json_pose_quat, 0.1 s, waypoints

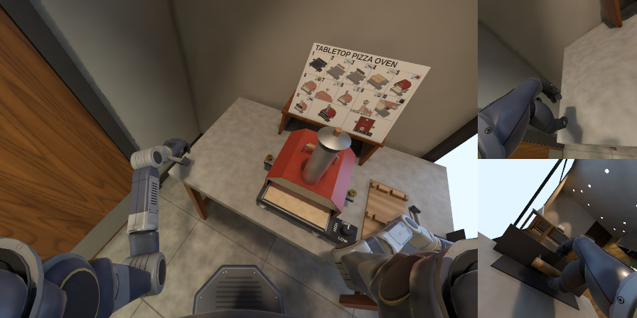R 192 -743 54, -30 -57 -77, -36 -68 64, 46, tips 15 19 124, 23 81 126, 6 80 125, -10 42 56, -22 42 51. L 578 231 143, 20 -4 -98, -96 17 -21, 39, tips 15 -20 124, 24 -74 125, 6 -74 125, -10 -41 66, -21 -39 59. Base. Head 0 53. Camera 107 -2 763, 59 0 -80, 0 -100 0
{"right": {"position": [0.192, -0.743, 0.054], "rotation": [0.330, 0.912, -0.228, -0.082], "gripper": 0.046, "thumb": [0.015, 0.019, 0.124], "index": [0.023, 0.081, 0.126], "middle": [0.006, 0.080, 0.125], "ring": [-0.010, 0.042, 0.056], "little": [-0.022, 0.042, 0.051]}, "left": {"position": [0.578, 0.231, 0.143], "rotation": [0.067, -0.639, 0.762, -0.080], "gripper": 0.039, "thumb": [0.015, -0.020, 0.124], "index": [0.024, -0.074, 0.125], "middle": [0.006, -0.074, 0.125], "ring": [-0.010, -0.041, 0.066], "little": [-0.021, -0.039, 0.059]}, "base": [0.000, 0.000, 0.000], "head": [0.001, 0.932]}

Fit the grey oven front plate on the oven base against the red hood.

{"right": {"position": [0.193, -0.742, 0.078], "rotation": [0.331, 0.912, -0.229, -0.083], "gripper": 0.032, "thumb": [0.016, 0.031, 0.122], "index": [0.023, 0.075, 0.125], "middle": [0.006, 0.075, 0.124], "ring": [-0.010, 0.042, 0.057], "little": [-0.021, 0.041, 0.052]}, "left": {"position": [0.578, 0.232, 0.143], "rotation": [0.066, -0.639, 0.762, -0.080], "thumb": [0.017, -0.019, 0.124], "index": [0.024, -0.073, 0.125], "middle": [0.006, -0.073, 0.125], "ring": [-0.010, -0.041, 0.065]}, "head": [0.016, 0.925]}
